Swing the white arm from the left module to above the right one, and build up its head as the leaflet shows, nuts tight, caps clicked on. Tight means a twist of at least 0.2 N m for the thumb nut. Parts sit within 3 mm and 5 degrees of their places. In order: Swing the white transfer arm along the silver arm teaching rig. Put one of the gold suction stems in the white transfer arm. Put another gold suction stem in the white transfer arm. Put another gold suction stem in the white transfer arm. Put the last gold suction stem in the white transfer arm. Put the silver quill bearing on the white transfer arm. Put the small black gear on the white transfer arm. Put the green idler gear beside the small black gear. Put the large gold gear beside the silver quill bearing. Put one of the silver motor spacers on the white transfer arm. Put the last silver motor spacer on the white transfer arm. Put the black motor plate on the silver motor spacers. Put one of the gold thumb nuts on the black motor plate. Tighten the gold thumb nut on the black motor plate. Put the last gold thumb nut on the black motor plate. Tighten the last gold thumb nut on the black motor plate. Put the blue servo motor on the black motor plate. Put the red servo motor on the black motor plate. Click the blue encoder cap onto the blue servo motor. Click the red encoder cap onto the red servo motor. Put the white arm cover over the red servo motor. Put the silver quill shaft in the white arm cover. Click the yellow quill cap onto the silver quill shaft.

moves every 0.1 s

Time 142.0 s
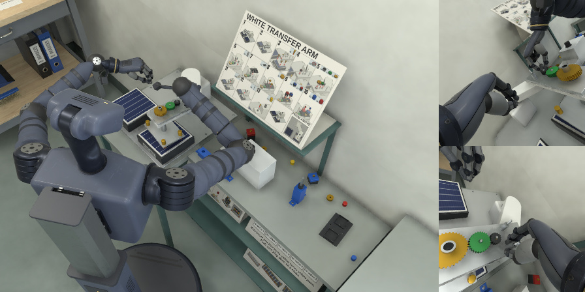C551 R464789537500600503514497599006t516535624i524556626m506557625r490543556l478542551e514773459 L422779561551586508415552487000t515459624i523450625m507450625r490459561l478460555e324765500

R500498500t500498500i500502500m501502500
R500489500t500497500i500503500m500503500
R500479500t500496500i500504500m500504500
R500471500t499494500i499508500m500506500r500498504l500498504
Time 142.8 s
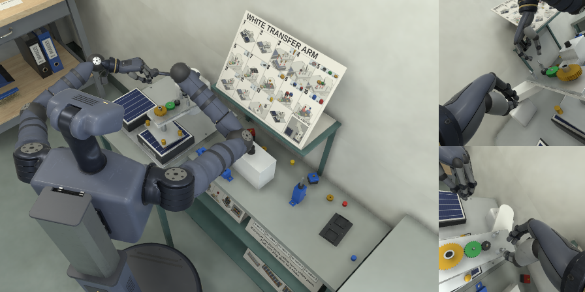C551 R464772537500600503515497599021t515529624i523565626m507565625r490540562l478540557e513765464 L422779561551586508415552487000t515459624i523450625m507450625r490459561l478460555e324765500

Rr500500502l500500502
Rr500500502
Rr500500502
Rr500500502l501500501
R500500499r500500502
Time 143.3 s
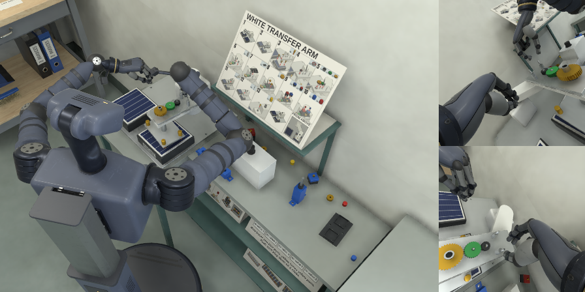C551 R463772537500600503514497599021t515529624i523565626m507565625r490540565l479540559e513764465 L422779561551586508415552487000t515459624i523450625m507450625r490459561l478460555e324765500

Rt499499500i500502500m500499500
Rt499490501i499512502m499493496
Rt499476502i497526502m498480476
Rt500466500i496533499m499479459
Rt501469497i493527496m500488462
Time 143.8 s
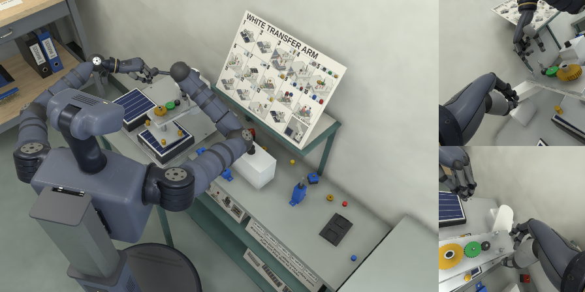C551 R464772537500600503514497599046t514506627i521591628m505545600r490540566l479540559e513764464 L422779561551586508415552487000t515459624i523450625m507450625r490459561l478460555e324765500

Rm501498477
Rm501500491
Rm501501495
Rm500501497
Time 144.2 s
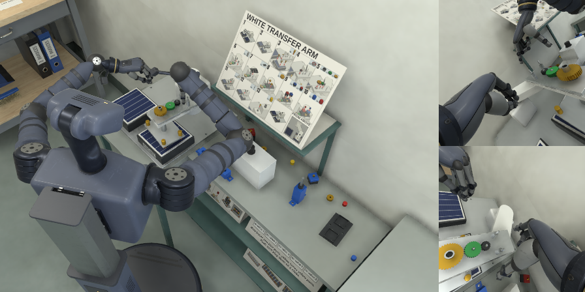C551 R464772537500600503514497599071t515488623i516605624m506543576r490540566l479540559e513764464 L422779561551586508415552487000t515459624i523450625m507450625r490459561l478460555e324765500

R504502493t500508501i500492501m500501498
R510505479500498500500t500511501i500489501
R517511467500496500500t500514501i500487501
R522517460500495500500t500511497i499487491
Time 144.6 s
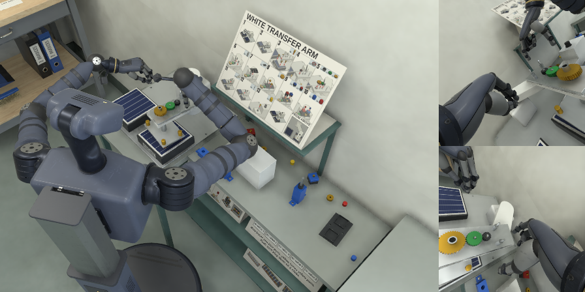C551 R467774529500600503512497599055t515499624i516594625m506544575r490540566l479540559e519767458 L422779561551586508415552487000t515459624i523450625m507450625r490459561l478460555e324765500

R526522459499494500500t500511490i500487485
R529525461499494500500t501512483i501489484
R532525464499493500500t500509486i500497493
R536524467499493500500i500498496
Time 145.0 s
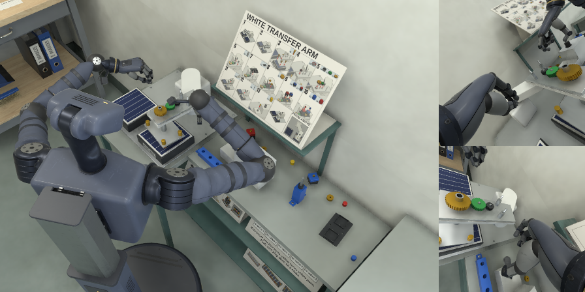C551 R479785512500600503503497600031t516514609i516578609m506544575r490540566l479540559e533772437 L422779561551586508415552487000t515459624i523450625m507450625r490459561l478460555e324765500

R540522469499493500500t499501500i500499500m500500499
R542520471499494500500t500503501i501495498m500500497r500500498l500500499
R543516471500495501500t500501500i500499500m500500499r499500500l500499500e523467434
R544512470500496501500t501505497i501496498m500500499r500500499l500500499
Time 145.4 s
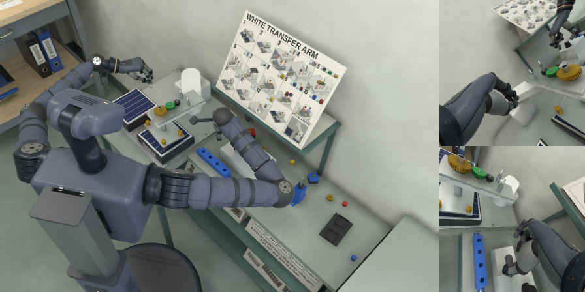C551 R497793499499600502493498600027t516517609i516575608m506544572r490540565l479539559e544764409 L422779561551586508415552487000t515459624i523450625m507450625r490459561l478460555e324765500

R543507467500497500500t501499498i500502500m500500502r500500501l500500501
R541503465t500498499l500500501
R540501463
R539500462499501500500e485424459
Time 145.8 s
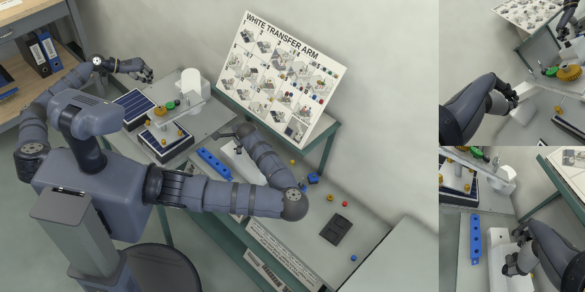C551 R514796484500600502490498600029t516517607i516577608m506544574r490540566l479539560e545735384 L423779560551586508415552487000t515459624i523450625m507450625r490459561l478460555e324765500

R539500461499504500500e479436464
R539502461500506500500
R538505460500508500500
R537509461500510500500
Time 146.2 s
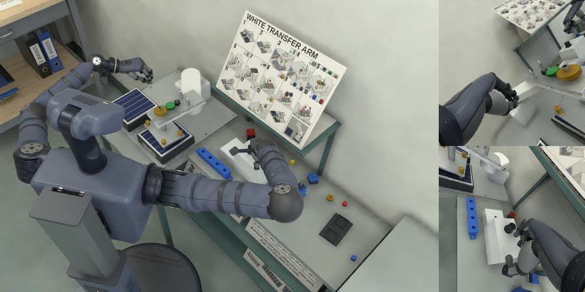C551 R531797466500600502498498600029t516516607i516577608m506544574r490540566l479539560e535712371 L422779561551586508415552487000t515459624i523450625m507450625r490459561l478460555e324765500

R537513462500511500500
R537515462499512500500
R537516463499512500500
R538517464499512500500
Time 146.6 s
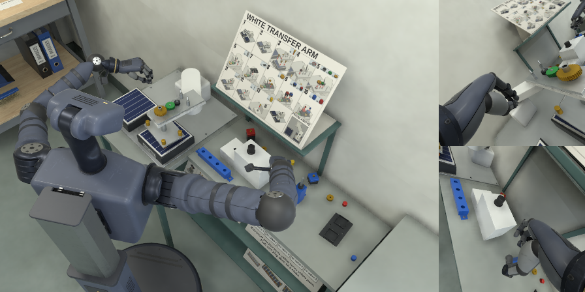C551 R546803450500600502516498599029t516516607i516577608m506544574r490540566l479539560e529708362 L422779561551586508415552487000t515459624i523450625m507450625r490459561l478460555e324765500

R539517465500512500500
R540516467500512500500
R541516469499512500500
R543517471499511499500
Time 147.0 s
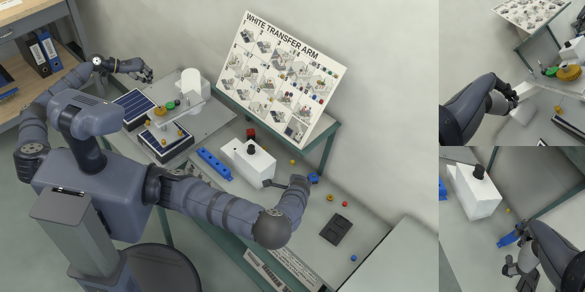C551 R563810435500600502533499594029t516516607i516577608m506544574r490540566l479539560e527715355 L422779560551586508415552487000t515459624i523450625m507450625r490459561l478460555e324765500

R545517473499511499500
R546517475499512500500
R547516477499512500500
R548515479499512499500
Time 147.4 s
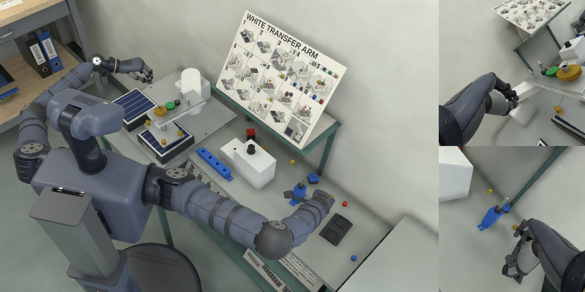C551 R583817424500600501549499587029t516516607i516577608m506544574r490540566l479539560e529725353 L422779560551586508415552487000t515459624i523450625m507450625r490459561l478460555e324765500

R548515480500512499500
R548515479500512500500
R543516482499511500500
R533518487499509499500
